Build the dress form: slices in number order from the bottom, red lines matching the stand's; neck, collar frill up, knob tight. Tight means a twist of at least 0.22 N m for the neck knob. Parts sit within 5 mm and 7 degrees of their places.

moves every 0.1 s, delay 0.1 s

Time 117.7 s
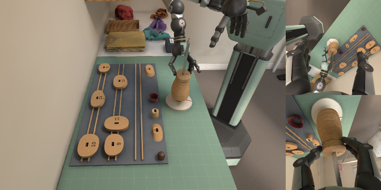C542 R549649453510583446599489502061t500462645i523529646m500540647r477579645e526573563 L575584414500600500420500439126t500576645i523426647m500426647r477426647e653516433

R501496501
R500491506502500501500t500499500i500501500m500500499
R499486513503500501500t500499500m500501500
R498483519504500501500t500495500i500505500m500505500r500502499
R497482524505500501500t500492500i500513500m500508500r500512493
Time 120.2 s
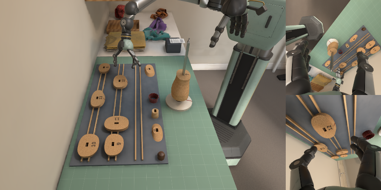C542 R468664491489586450596496471092t500445645i523553646m500555647r477602629e531583580 L575584414500600500420500439126t500576645i523426647m500426647r477426647e653516433

R454515511499506503500
R456516520499506502500
R462516528499506502500
R467517535499506502500
R474515539499504502500
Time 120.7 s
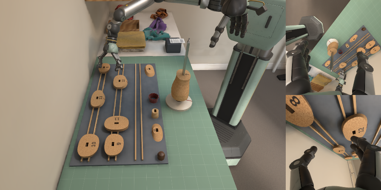C542 R444673502481585450592498462092t500445645i523553646m500555647r477602629e526586568 L575584414500600500420500439126t500576645i523426647m500426647r477426647e654516433

R480512539
R488508530500501501500
R494505518
R498501509
hold
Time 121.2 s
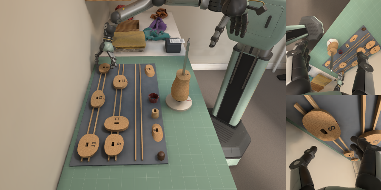C542 R435679518478584450591499459092t500445645i523553646m500555647r477602629e525591566 L575584414500600500420500439126t500576645i523426647m500426647r477426647e654516433

hold
hold
R500501503500499500500
R498504507500498500500
R497508512500496500500
R496511515500495500500
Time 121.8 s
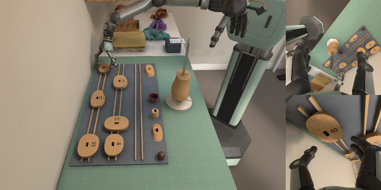C542 R434680519479584450592499460092t500445645i523553646m500555647r477602629e525592565 L575584414500600500420500439126t500576645i523426647m500426647r477426647e654516433

R499512513
R502512509500499500500
R503509507
R504506504
hold
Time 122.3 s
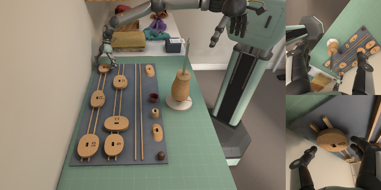C542 R433687525482584449594499465092t500445645i523553646m500555647r477602629e524599560 L575584414500600500420500439126t500576645i523426647m500426647r477426647e654516433

R503500500
hold
hold
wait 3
R503497500
hold
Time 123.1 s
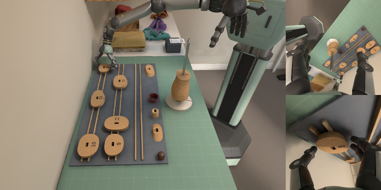C542 R433688525482584449594499465092t500445645i523553646m500555647r477602629e524599560 L575584414500600500420500439126t500576645i523426647m500426647r477426647e654516433

hold
hold
R502499500t500503500i500496501m500498500
R503500500t500506500i500492500m500494500
R503500500t500510500i500489500m500491500
R502500500t500510500i500489500m500489500
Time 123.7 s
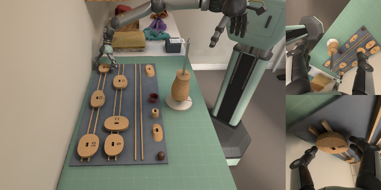C542 R434688525482584449594499465085t500448645i523548647m500551647r477602629e524599561 L575584414500600500420500439126t500576645i523426647m500426647r477426647e654516433

R502499500i500495500m500489500
Rt500494500i500495500m500501500
Rt500496500i500499500m500500499
Rt500503500i500495500m500496500r500498502
Rt500514499i500489499m500488499r500494505
Rt500519498i500486498m500484499
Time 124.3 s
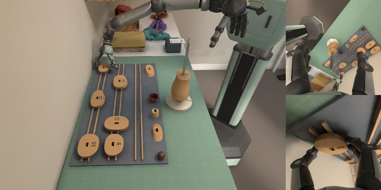C542 R433689526482584449594499465077t500451645i523538647m500546647r477602630e524599560 L575584414500600500420500439126t500576645i523426647m500426647r477426647e654516433

Rr500494505
Rt500517498i500487498m500482498r500494505
Rr500493505
R502497500r500493505
R502491499
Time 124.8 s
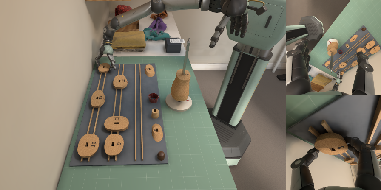C542 R433689525482584449594499465073t500454645i523536646m500545647r477591638e524599560 L575584414500600500420500439126t500576645i523426647m500426647r477426647e654516433

R503484497r500495503
R505480489
R508478480
R512480466r500497502
R515483456
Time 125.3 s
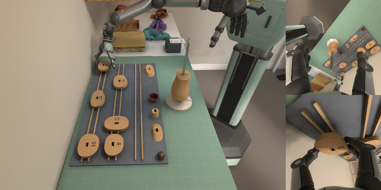C542 R435680519482584449594499465073t500454645i523536647m500545647r477586642e524593563 L575584414500600500420500439126t500576645i523426647m500426647r477426647e654516433

R518482453
R521478455r500500499
R526473461
R530468467r500500499
R532464476500501500500r500496502e505485514
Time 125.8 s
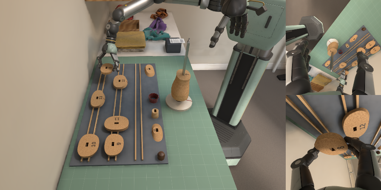C542 R446669495481584449594499465073t500454645i523536647m500545647r477584642e525586566 L575584414500600500420500439126t500576645i523426647m500426647r477426647e654516433

R535461480r500494503
R535461485
R535459485
R535460486
R535461486500501499500
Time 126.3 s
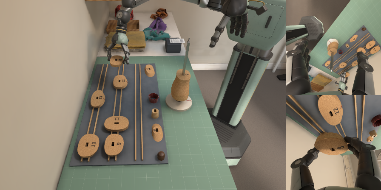C542 R464648485480584449593499463073t500454645i523536647m500545647r477578645e529580576 L575584414500600500420500439126t500576645i523426647m500426647r477426647e653516433

R536461486
R536460485
R535460486501500500500
R535460486501501500500e500484494
R536460485e500482493
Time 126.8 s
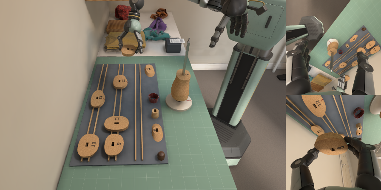C542 R482627477480584450592499462072t500454645i523536647m500545646r477578645e531576578 L575584414500600500420500439126t500576645i523426647m500426647r477426647e653516433

R536460485e499482489
R536461486e499482488
R536461485500501500500e500478486
R538463484e503472486
R540466484e507466487
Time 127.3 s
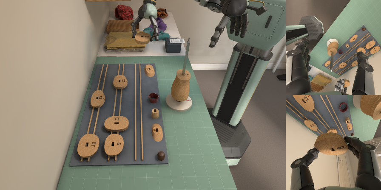C542 R501606468479584450592499460072t500454645i523536647m500545646r477578645e531566574 L575584414500600500420500439126t500576645i523426647m500426647r477426647e653516433

R542471484501500499500e509464487
R544475483e509467484
R546481481500501500500e507473482
R546486481
R546491482
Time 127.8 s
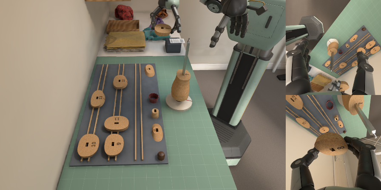C542 R521593459478584450591499459072t500455645i523535647m500544646r477578645e535549567 L575584414500600500420500439126t500576645i523426647m500426647r477426647e653517433

R547495482
R545499482500501500500
R542501483e508480474
R532502487e507485480
R521501492e504492487
